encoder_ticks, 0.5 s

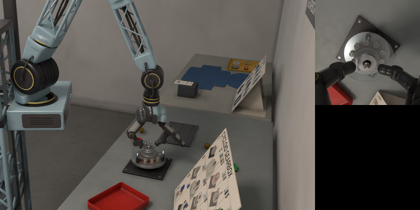R joints 29 23 11 133 -11 24 -16, 497 -149 94, 0 0 -100, 99 13 0, 44, tips 0 -36 161, 30 125 157, 0 31 160, -30 124 157. Torso joints 542. Camera 334 -1448 792, 13 92 -37, 99 -12 5
2377,2314,2177,3562,1925,2324,1867,44,0,-36,161,30,125,157,0,31,160,-30,124,157,542

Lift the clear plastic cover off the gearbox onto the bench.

2370,2327,2171,3562,1920,2311,1873,44,0,-37,160,30,125,157,0,33,160,-30,125,157,543
